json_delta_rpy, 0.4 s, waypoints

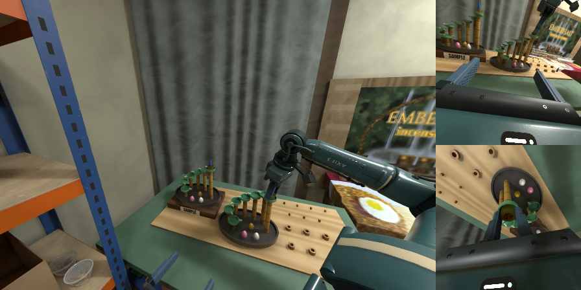R 332 -480 205, 21 1 -98, -7 100 0, 28. L 344 -156 111, 33 -94 7, -94 -34 0, 110. Base. Head -38 18. Camera 103 -57 528, 75 -58 -31, -61 -79 0

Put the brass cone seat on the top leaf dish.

{"right": {"position": {"x": -0.1, "y": 0.0, "z": 0.3}, "rotation": {"roll": 0.0, "pitch": -0.1, "yaw": 0.0}, "grip": 0.37}}
